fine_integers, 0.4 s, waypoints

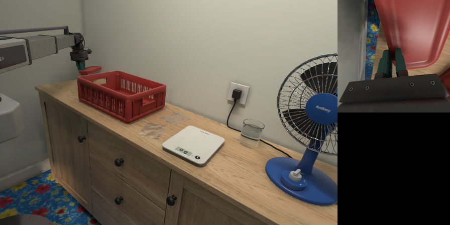R 746 429 83, 4 -11 -99, 38 -92 12, 11. Base. Camera -119 -761 427, 79 45 -40, 53 -84 10
74559,42854,8322,29690,5944,322,1111,0,0,0

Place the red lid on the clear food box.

74820,42375,8177,30401,6085,150,663,7,1,-1
